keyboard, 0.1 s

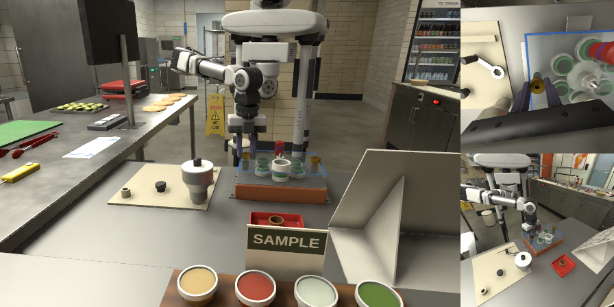R 51 310 817, 0 100 0, 100 0 8, 28. Base. Camera 418, 0 36 93, 100 -1 0

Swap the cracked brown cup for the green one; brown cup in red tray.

> a1 e13 x10
